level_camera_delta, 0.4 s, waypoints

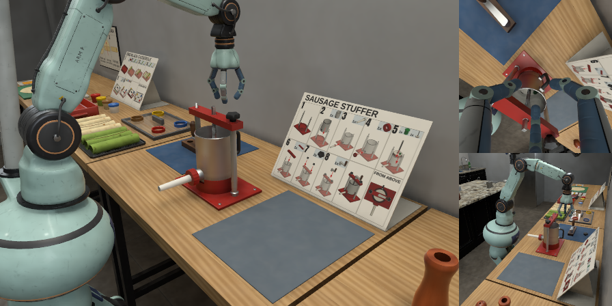R -18 293 1138, 0 100 -1, 80 -1 -60, 54, tips 0 -35 147, 30 17 147, -30 18 147. Base. Camera 566, -1 40 92, 100 3 0

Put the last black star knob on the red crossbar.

R489545618501444500499i500500500m499500500 B500500500
